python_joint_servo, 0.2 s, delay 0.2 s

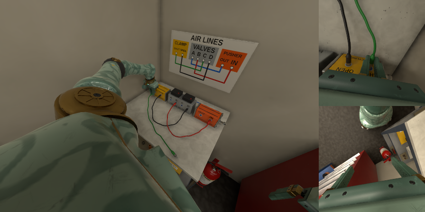R joints 104 36 -108 118 -115 90 -127, 389 -134 185, 0 0 -100, 0 100 0, 110. L joints 68 75 -92 52 121 -68 12, 394 683 55, 12 5 -99, -33 94 0, 13. Torso joints 407. Base. Head 59 45. Camera 86 70 587, 37 61 -70, 85 -52 0
right.servo_j([1.811, 0.634, -1.881, 2.054, -2.012, 1.577, -2.213])
right.gripper.move(0.110)
left.servo_j([1.192, 1.307, -1.604, 0.911, 2.111, -1.181, 0.216])
left.gripper.move(0.013)
torso.move(0.407)
base.move(0.000, 0.000, 0.000)
head.move(1.024, 0.781)

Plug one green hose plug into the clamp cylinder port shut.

right.servo_j([1.811, 0.633, -1.882, 2.052, -2.011, 1.576, -2.214])
left.servo_j([1.197, 1.263, -1.593, 0.836, 2.127, -1.206, 0.193])
left.gripper.move(0.000)
head.move(1.023, 0.780)
